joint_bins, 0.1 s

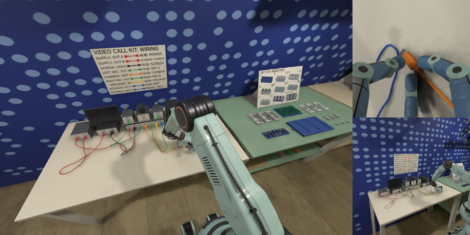R joints -12 51 93 131 -64 152, 458 -58 23, -16 -70 -69, 16 67 -72, 20, tips 0 -18 147, 16 9 147, -16 9 147. Torso joints 277. Base. Head -14 44. Camera 53 190 731, 70 -17 -69, -24 -97 0

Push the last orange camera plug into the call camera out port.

128 129 127 128 128 128 37 128 128 128 128 128 128 128 128 128 128 128 128 128 128 128
